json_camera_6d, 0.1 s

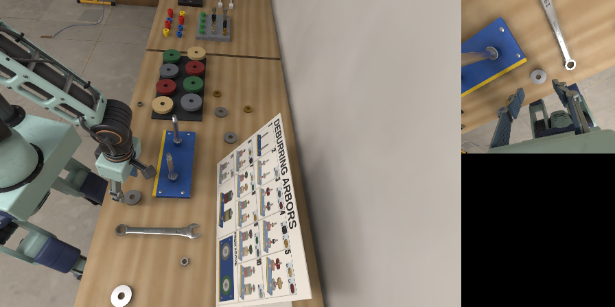R -287 85 728, -23 51 83, -22 80 -55, 72. Base. Camera 758, 9 -55 -83
{"arm": {"position": [-0.287, 0.085, 0.728], "rotation": [0.947, 0.312, 0.074, -0.221, 0.803, -0.554], "gripper": 0.072}, "base": [0.000, 0.000, 0.000]}

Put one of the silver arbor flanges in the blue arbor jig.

{"arm": {"position": [-0.291, 0.101, 0.745], "rotation": [0.947, 0.316, 0.062, -0.229, 0.798, -0.558], "gripper": 0.072}, "base": [0.000, 0.000, 0.000]}
